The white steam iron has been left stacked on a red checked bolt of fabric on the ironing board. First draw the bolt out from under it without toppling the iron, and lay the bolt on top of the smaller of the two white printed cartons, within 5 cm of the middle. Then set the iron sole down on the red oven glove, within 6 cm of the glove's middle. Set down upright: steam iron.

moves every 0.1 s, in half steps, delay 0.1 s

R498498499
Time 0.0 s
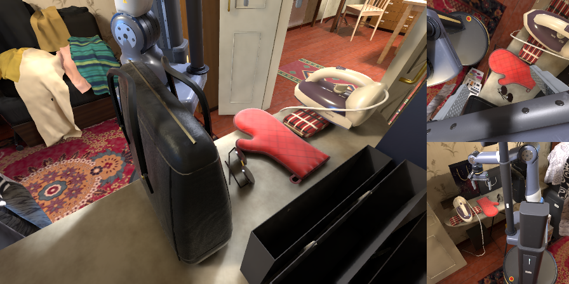C544 R534527395500600501599500484110e454457418

R499504497501502498500
R502512494503506497500
R511524487508512495500
R520540480514518492500
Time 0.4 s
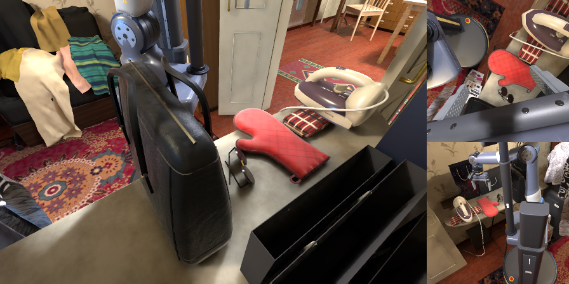C544 R535529395501600502598499481110e454457418

R525552473517524489500
R528556470517528487500
R529558468519528488500
R531560469519528488500
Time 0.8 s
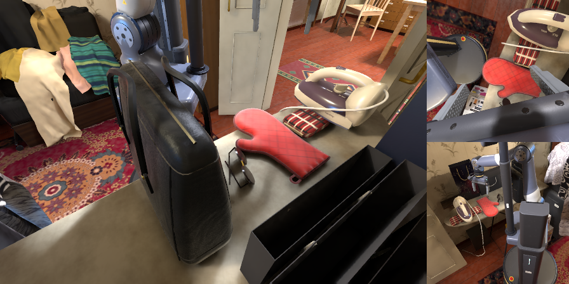C544 R542541388511598514592495462110e460458414

R531560469520528486500
R531558469518530485500
R531558469517530487500
R531558469519528488500
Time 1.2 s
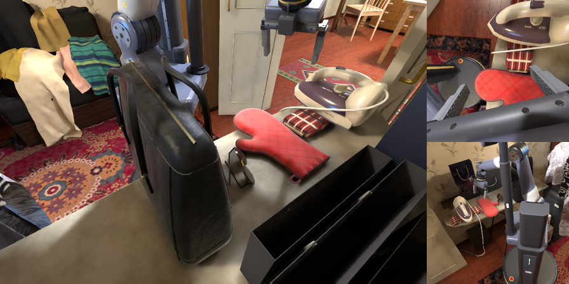C544 R549554381524594525581494442110e468461406

R531556467520528486500
R531558467518528485500
R534568470517528487500
R538578478517526489500
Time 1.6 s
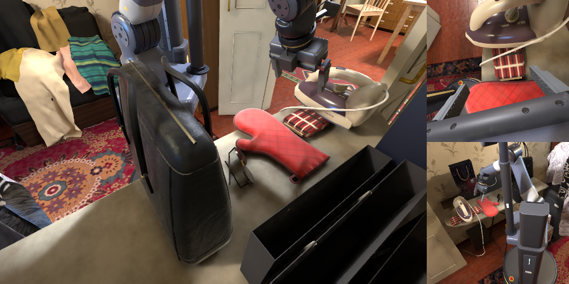C544 R557568374539586531566497425110e477467397

R537584492512518492500
R531584507
R522566515501502498500
R514544514
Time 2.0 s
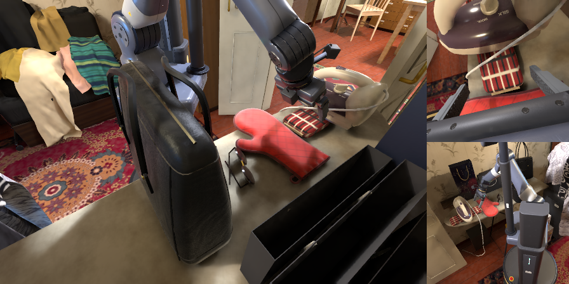C544 R565586373546582533558500418110e488476388

R508522507
hold
hold
hold
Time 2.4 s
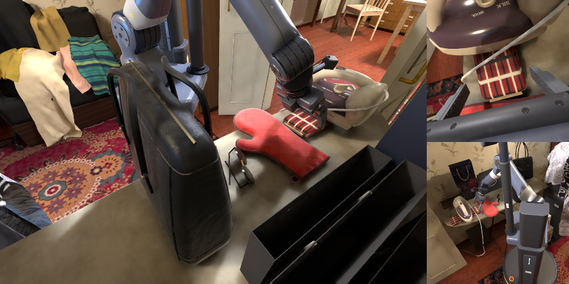C544 R566590374547582533557500418110e492480387

hold
R497498501
R497496503
hold
R497498501
hold
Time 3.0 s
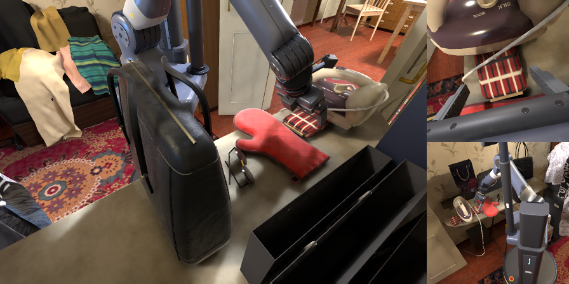C544 R566590374547582533557500418110e492479387

hold
R501512503
R505528504
R512546509
R517556513
R525546518
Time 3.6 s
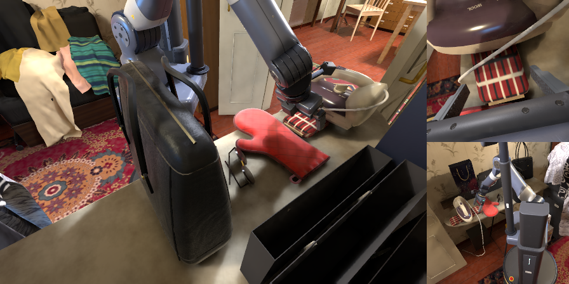C544 R568596375547582533557500418110e495483386

R530526522
R528510521
R523504519
R511500510
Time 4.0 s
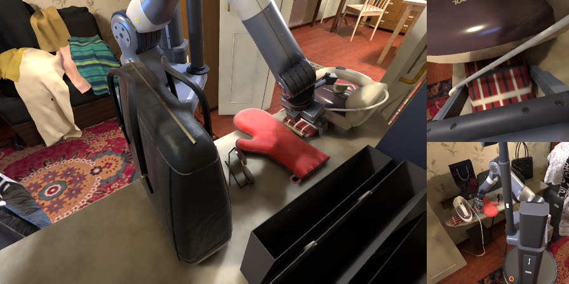C544 R574603379547582533557500418110e502488386

hold
R500498500
hold
hold
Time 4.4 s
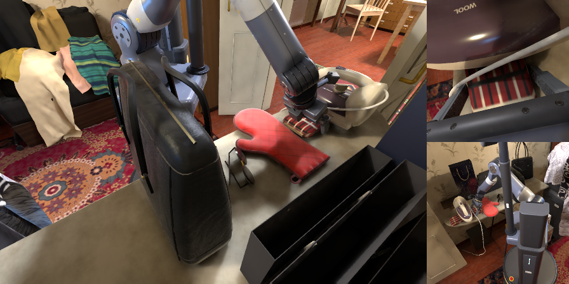C544 R576603381547582533557500418110e503489387

hold
hold
R497500501501502498460
R497500501501502498460
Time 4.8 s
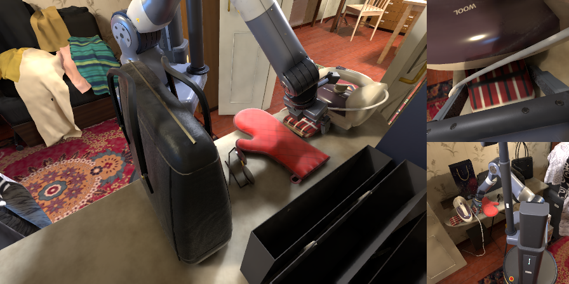C544 R576603381547582533557500418110e503489387

R498498499500500500460
R497498501500500500490
R497498501500500500490
R497498501500500500490
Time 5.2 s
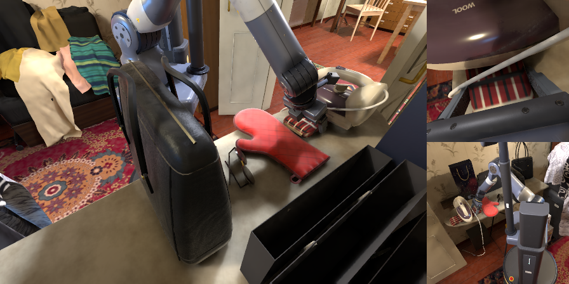C544 R576604381547582533557500418094e503489387

R499498502500500500490
R499498502498502499490
R499498502498502499490
R499498502500502500490
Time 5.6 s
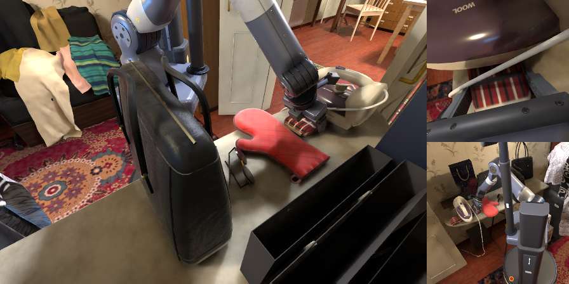C544 R576604381547582533557500418088e503489387

R500498500500500500490
R500498500498500499490
R500494500503502503490
R503490497512502509500
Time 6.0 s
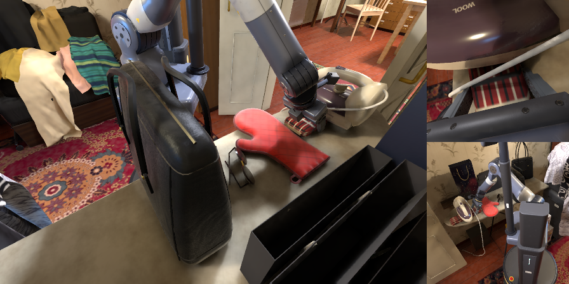C544 R576604381547582533557500418085e503489387

R508484495520502514500
R515482488524502517500
R523480483525502518500
R524480481527504519500
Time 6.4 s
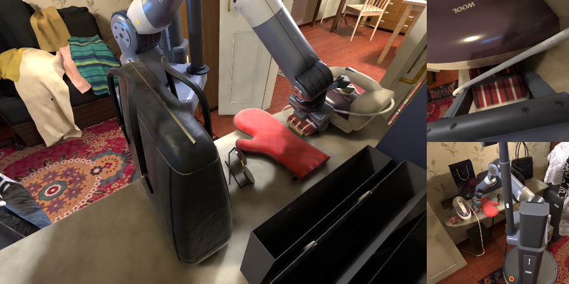C544 R577602380538581545557518420085e505493383

R522480480525506518500
R520484482520506514500
R516488487512506507500
R512492492504508501500
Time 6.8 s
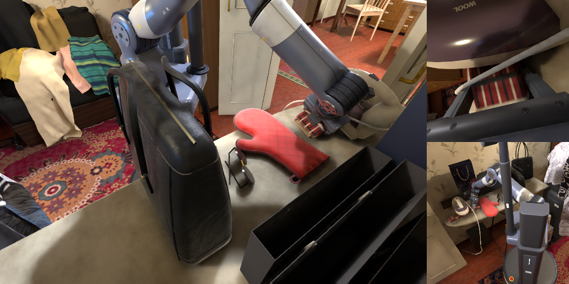C544 R580599377525575562554542427084e509504378

R499494502499506497500
R487496517496504494500
R477498534492502493500
R467500550489498490500
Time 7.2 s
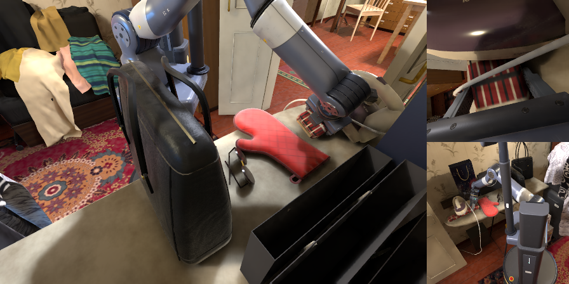C544 R581599378528575560551541425084e508502378

R460500558483496487500
R453498564481496487500
R452500566480496486500
R452502567478498483500
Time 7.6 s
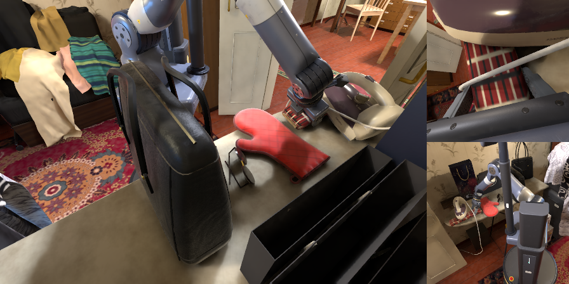C544 R573600389535579550554527420085e504490387

R450504565478496483500
R450504565480496486500
R454502562485494488500
R462500552490496492500
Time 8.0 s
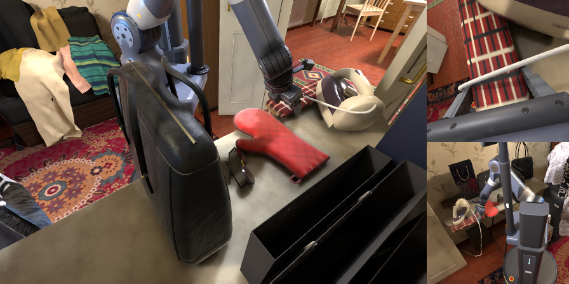C544 R563602403544582536556507417085e499480398

R471498538495498496500
R483494524500500496500
R489494513
hold
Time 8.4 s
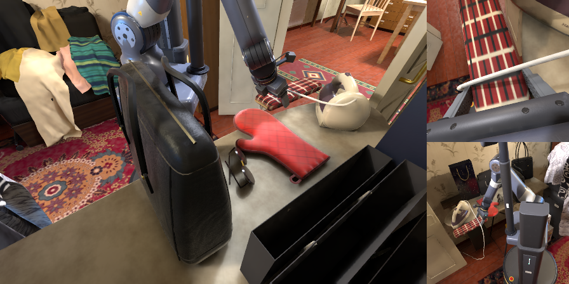C544 R557603412547582532557500418085e497477404

hold
hold
hold
hold
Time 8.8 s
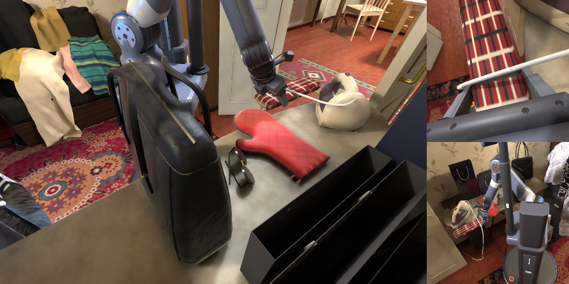C544 R556603413547582532557500418085e497477404

hold
hold
hold
hold
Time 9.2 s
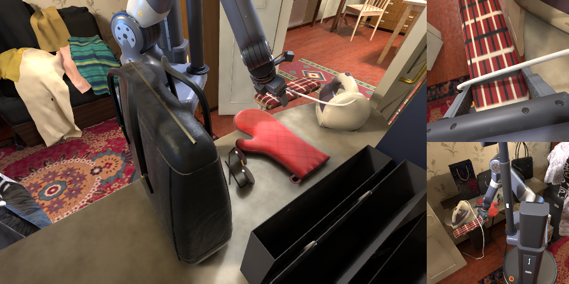C544 R556603413547582532557500418085e497477404

hold
hold
hold
hold
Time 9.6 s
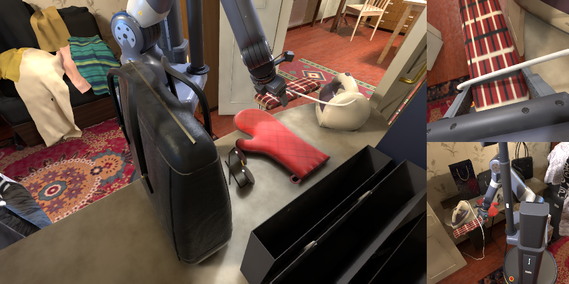C544 R556603413547582532557500418085e497477404

hold
hold
hold
hold
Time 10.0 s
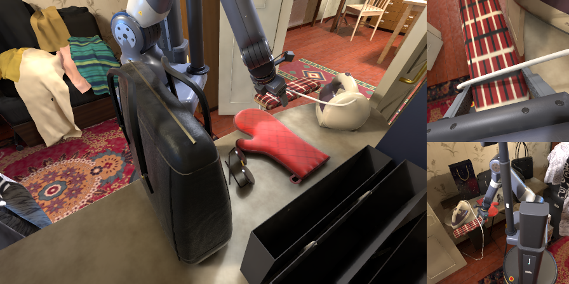C544 R556603413547582532557500418085e497477404

hold
hold
hold
hold
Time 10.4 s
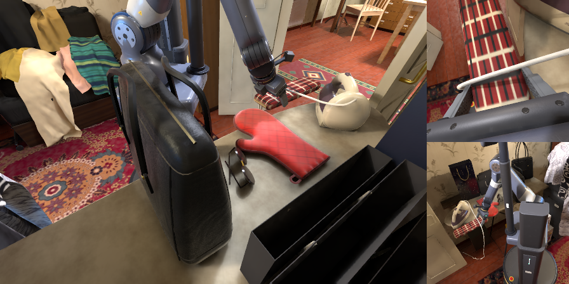C544 R556603413547582532557500418085e497477404

hold
hold
hold
hold
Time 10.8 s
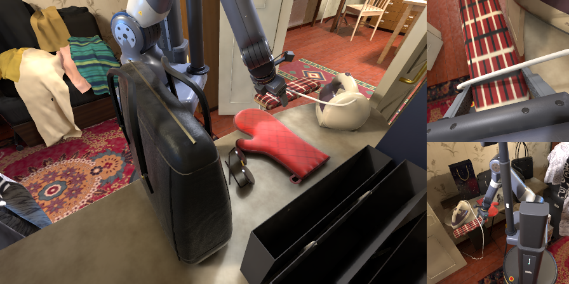C544 R556603413547582532557500418085e497477404

hold
hold
R492488499499500502500
R487476495495500507500
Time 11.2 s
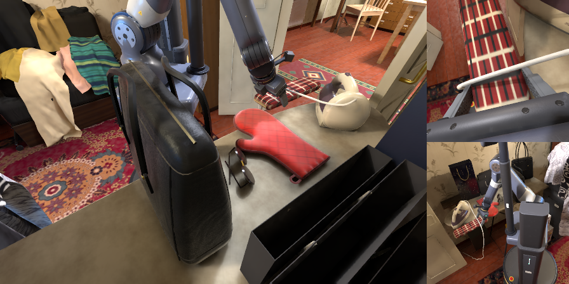C544 R556602413546583532557500418085e497477404

R476456489491500514500
R462440482487500519500
R441434470484500520500
R423434459486500520500
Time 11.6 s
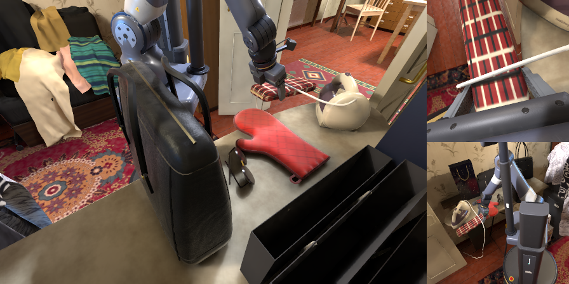C544 R549593409535591524557500418085e488470408

R414438456487500519500
R410442454487500517500
R410444456489500517500
R410444456489500517500
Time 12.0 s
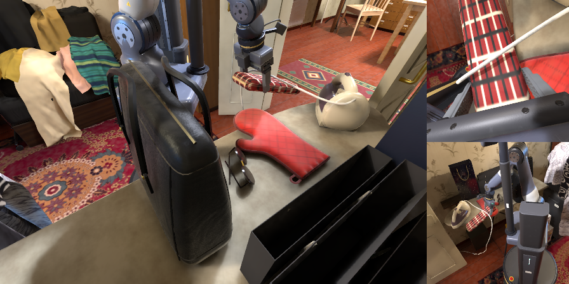C544 R531581399521597514557499418085e469461411

R408444455489500517500
R406444455490500516500
R405446456490498516500
R408448460490498516500
